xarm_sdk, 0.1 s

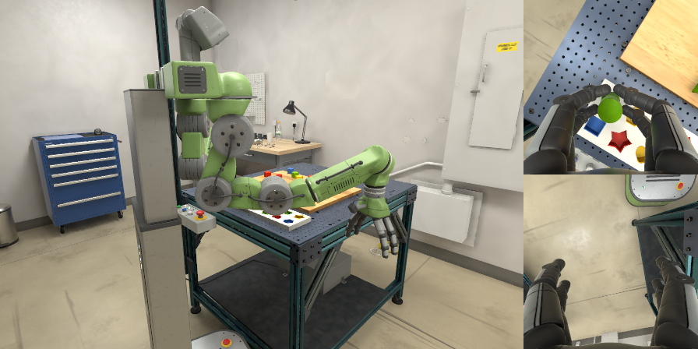R 451 -364 89, 0 0 -100, 0 100 0, 126, tips 18 -74 147, 18 74 147, -18 74 147, -18 -74 147. L 320 614 90, 24 25 -94, 71 -70 0, 2, tips 18 11 142, 18 -8 141, -18 -25 146, -18 24 146. Base. Camera -224 -949 523, 45 86 -25, 89 -46 -1
right.set_servo_cartesian([451.0, -364.4, 89.2, -180.0, -0.1, 180.0])
right.set_gripper_position(850)
right.move_thumb(18.4, -73.8, 146.7)
right.move_index(18.4, 73.7, 146.7)
right.move_middle(-18.4, 73.7, 146.7)
right.move_ring(-18.4, -73.7, 146.7)
left.set_servo_cartesian([320.3, 614.1, 90.1, -179.9, -20.1, 45.4])
left.set_gripper_position(15)
left.move_thumb(18.4, 10.6, 142.4)
left.move_index(18.4, -7.6, 141.3)
left.move_middle(-18.4, -24.9, 146.5)
left.move_ring(-18.4, 23.9, 146.3)
base.move(0.0, 0.0, 0.0)

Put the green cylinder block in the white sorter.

right.set_servo_cartesian([451.1, -364.3, 89.2, -180.0, 0.0, 180.0])
left.set_servo_cartesian([320.7, 614.3, 87.2, -179.8, -20.1, 45.4])
left.set_gripper_position(17)
left.move_index(18.4, -7.8, 141.5)
left.move_middle(-18.4, -7.8, 140.7)
left.move_ring(-18.4, 6.8, 140.3)
base.move(0.0, -0.1, 0.0)
